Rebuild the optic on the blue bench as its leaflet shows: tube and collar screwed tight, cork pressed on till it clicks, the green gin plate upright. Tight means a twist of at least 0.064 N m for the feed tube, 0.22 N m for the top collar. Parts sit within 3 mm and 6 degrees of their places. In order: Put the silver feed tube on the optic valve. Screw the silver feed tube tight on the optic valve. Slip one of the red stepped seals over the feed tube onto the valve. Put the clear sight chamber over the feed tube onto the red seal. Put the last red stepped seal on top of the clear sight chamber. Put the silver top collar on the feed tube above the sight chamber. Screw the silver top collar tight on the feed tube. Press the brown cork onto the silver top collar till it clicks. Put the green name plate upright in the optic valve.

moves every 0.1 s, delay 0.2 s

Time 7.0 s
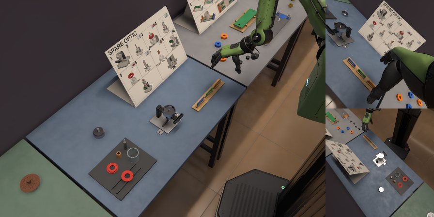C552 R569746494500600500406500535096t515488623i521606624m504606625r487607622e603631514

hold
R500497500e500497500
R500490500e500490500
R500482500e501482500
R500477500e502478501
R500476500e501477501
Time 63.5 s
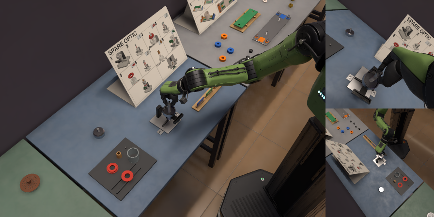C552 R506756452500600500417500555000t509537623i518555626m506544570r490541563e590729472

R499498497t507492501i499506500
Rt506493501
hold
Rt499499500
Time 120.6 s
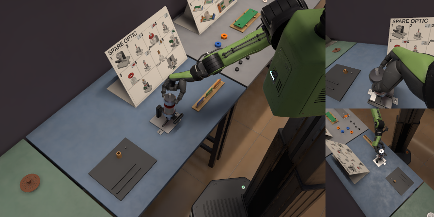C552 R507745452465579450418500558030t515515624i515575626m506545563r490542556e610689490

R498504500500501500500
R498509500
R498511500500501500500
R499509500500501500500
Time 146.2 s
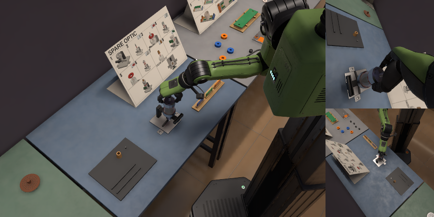C552 R506750451498597522400500493029t515516624i515575625m506544566r490541558e600709466

R499500502492514500500t504523495m500501498r500501499
R500500503491516500500
R500500503491516501500t508524496
R501500503491516502500
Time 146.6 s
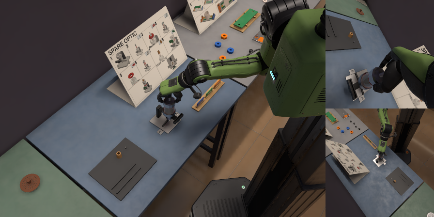C552 R506750450501599514400500507029t511516624i516575625m506544564r490542556e600709466

R501500503491515502500t511525496i501477495
R501500503493512502500
R501500503495509501500t513524495
R500500502497506500500
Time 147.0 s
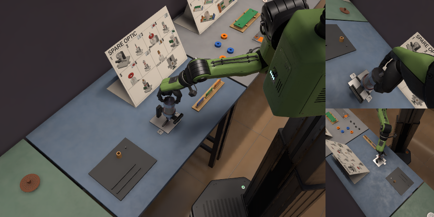C552 R506750451499600500404499529029t509516624i517575625m506545563r490543556e600708468

hold
hold
R500500501500501500500t510518497i500482496
R500499501t504506500i500494499
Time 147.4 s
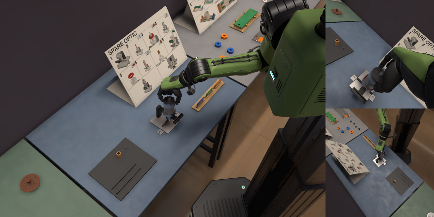C552 R506750451498600495407500536029t510516624i517576626m506545563r490543556e600708469

Rt500499500i500501500
Rt500498500i500502500
R500500501502498499500t500497500i500503500
R500500500504494498500t500496500i500503500
R499500499507489498500t502496500i499505500m500499505r500498504
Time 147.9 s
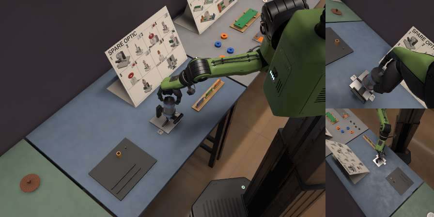C552 R506749451498600495407500536032t510514624i517578626m506545563r490543556e600707469

R499500498509486498500t504498500i499503500m500499506r500497506
R499500497509485498500i499501500m500500506r500498507
R500500497509485498500t503500500i499500500m500500506r500500506
R500500498509485499500m500500505
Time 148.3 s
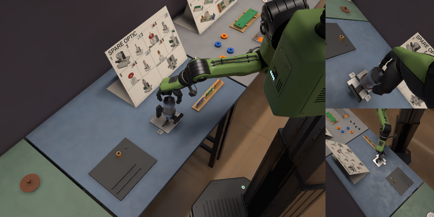C552 R506750451501600505403500523038t512510624i516583626m506544567r490541559e599708468

R500500498508485500500t501500500
R501500498507488500500m500500502r500500501
R501500499505492500500
hold
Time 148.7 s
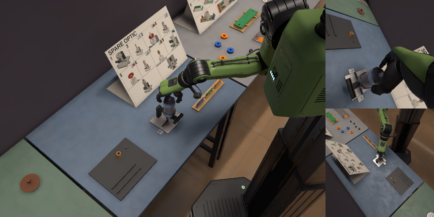C552 R506750451500598518400500501038t515510624i515583626m506544573r490541565e600709466

hold
R500501499500500500500t500505501i500496500
hold
Rt500505500i500496500
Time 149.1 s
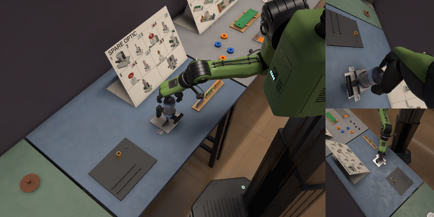C552 R506749451498597522400500493038t515510624i515583626m506544574r490540566e600709466

Rt500499500i500495500
Ri500495500
Ri500499500
Rt501509499i501491499m500500499r500500499
R500500500t501518497i502483496m500500497r500500497
Rt502524495i503477494
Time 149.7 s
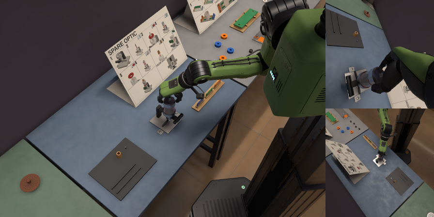C552 R506750451498597522400500493031t515514625i515577626m506544573r490540566e600709466

Rm500500497r500500497
Rt501524495i502476494m500500497r500500497
Rm500500497
Rm500500497r500500497
hold
R500499501498503500500m500500497r500501497
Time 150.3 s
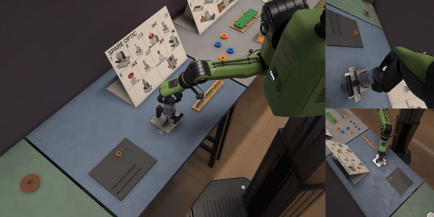C552 R506750451498597522400500493029t515516624i515575625m506544568r490540561e600709466

R500499501496507500500
R500499502493511500500
R500499502492514500500m500501498r500501499
R500499503491516501500
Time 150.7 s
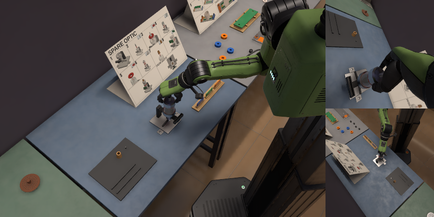C552 R506750451500598518400500500029t513516624i515575625m506544565r490541557e600709466

R500499503491516501500t507524495r500501499
R501499503491516502500
R501499503491515502500t511524496r500501499
R501499503493512502500
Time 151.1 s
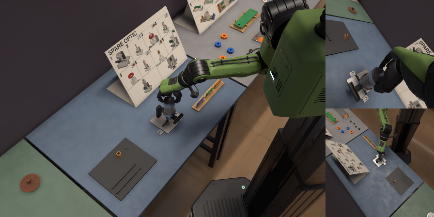C552 R506750451501600507402500519029t508516624i516575625m506545563r490542556e599709467

R501499503495509501500t514524496
R501499502497506501500
hold
Rt515524495i501477494
